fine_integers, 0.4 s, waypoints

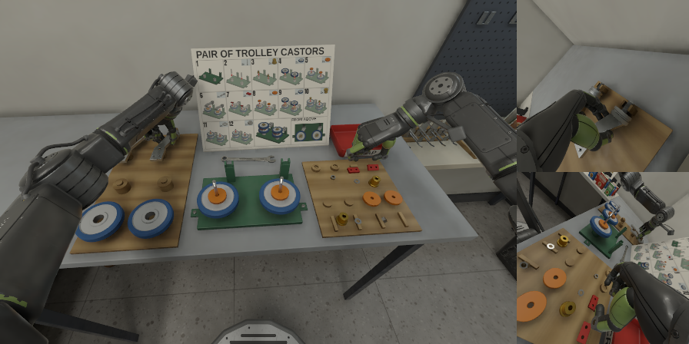R 527 -288 61, 5 3 -100, -9 100 2, 24, tips 16 19 106, 16 73 108, 6 43 74, -10 40 66, -21 39 59. L 647 296 34, 1 1 -100, -28 -96 -1, 24, tips 15 -26 124, 24 -65 125, 6 -65 125, -10 -40 65, -22 -39 59. Base. Head 0 48. Camera 103 -1 490, 67 0 -75, 0 -100 0
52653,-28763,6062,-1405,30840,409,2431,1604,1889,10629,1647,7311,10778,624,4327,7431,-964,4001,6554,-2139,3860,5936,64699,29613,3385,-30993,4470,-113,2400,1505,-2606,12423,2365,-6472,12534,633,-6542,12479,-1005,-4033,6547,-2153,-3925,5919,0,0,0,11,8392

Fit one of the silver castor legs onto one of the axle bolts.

55195,-34134,3600,-1511,30748,302,2392,1701,1914,10635,1643,7422,10789,624,4334,7496,-968,3959,6577,-2131,3902,6024,64707,29582,3383,-31002,4473,-113,773,1798,-5297,11472,2185,-5252,12079,526,-5388,12003,-1003,-4030,6117,-2020,-3977,5510,2,-16,-3,40,8372
